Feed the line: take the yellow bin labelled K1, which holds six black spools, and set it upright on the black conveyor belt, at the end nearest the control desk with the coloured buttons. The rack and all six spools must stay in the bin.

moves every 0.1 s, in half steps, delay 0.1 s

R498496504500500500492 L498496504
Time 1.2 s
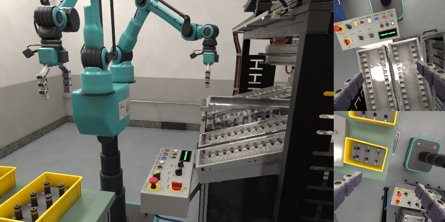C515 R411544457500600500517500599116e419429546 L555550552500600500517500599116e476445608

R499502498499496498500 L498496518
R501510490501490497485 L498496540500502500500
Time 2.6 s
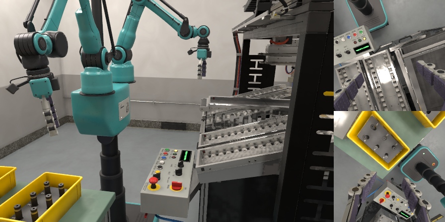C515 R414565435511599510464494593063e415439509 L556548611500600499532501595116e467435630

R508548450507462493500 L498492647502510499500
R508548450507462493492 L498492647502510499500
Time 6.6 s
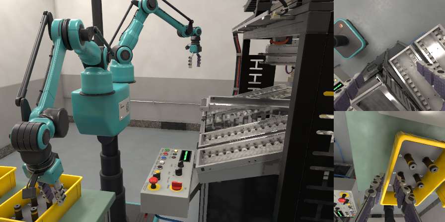C515 R422612409494592539403486519026e422492465 L557543717500600500557500582116e474443663

R499542542
R498534533
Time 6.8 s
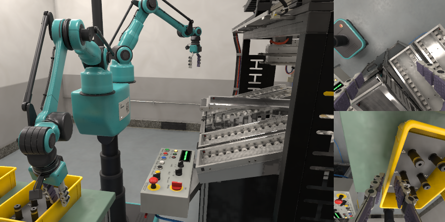C515 R423616414494592539403486519026e423493465 L557543717500600499557500582116e474443663

R497522521
hold
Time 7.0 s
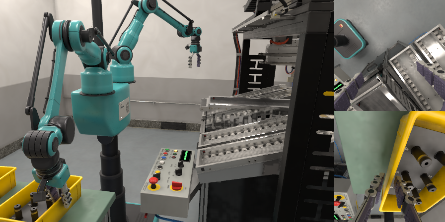C515 R423620417494592539403486519026e423494464 L557543717500600499557500582116e474443663

hold
R499498503500500500474
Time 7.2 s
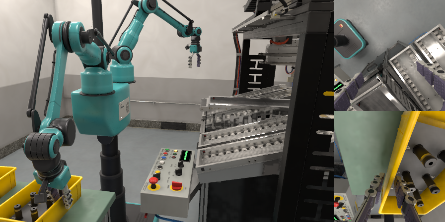C515 R423621418494592539403486519026e423494464 L557543717500600499557500582116e474443663

hold
hold
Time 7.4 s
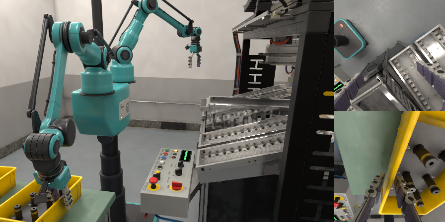C515 R423621418494592539403486519024e423495464 L557543717500600499557500582116e474443663

hold
hold
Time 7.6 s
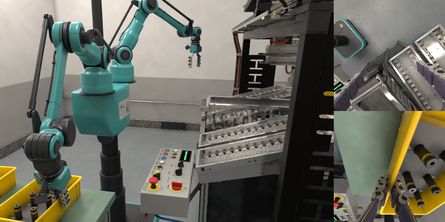C515 R423621418494592539403486519006e423495464 L557543717500600499557500582116e474443663

hold
hold
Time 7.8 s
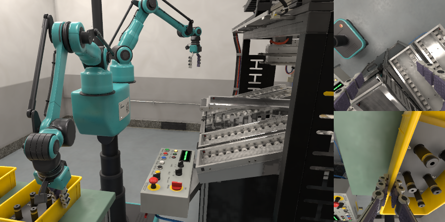C515 R423621418495592539403486519006e423495464 L557543717500600499557500582116e474443663

hold
hold
R497496499
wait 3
R497480502
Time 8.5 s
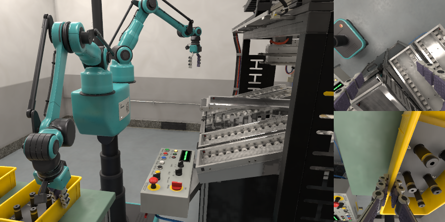C515 R423621418495592539403486519006e423495464 L557543717500600499557500582116e474443663

R497462502
R498434504
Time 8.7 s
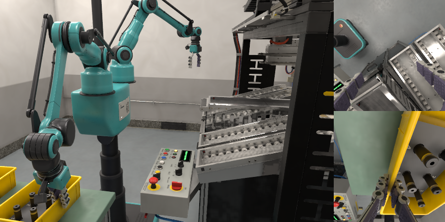C515 R423621418495592539403487519006e422494464 L557543716500600500557500582116e474443663

R502414506499500503500
R504396509
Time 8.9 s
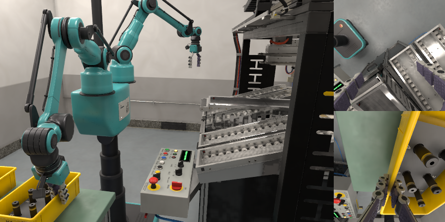C515 R422616418495592539403487519006e422491465 L556543716500600500557500582116e474443663

R508394512
R509406513
